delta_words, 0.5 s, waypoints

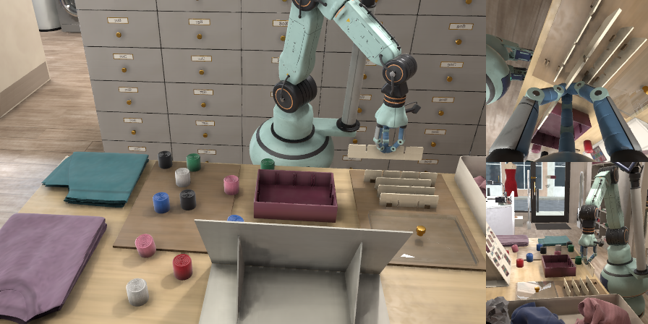R 432 681 1186, 1 100 0, -10 0 -99, 0, tips 0 -5 145, 5 3 144, -4 2 145. Base. Camera 822, 0 52 85, 100 1 0

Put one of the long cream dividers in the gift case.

R left 185 up 2 near 88 tipaway 0 open 35t500525482i472484474m530483471
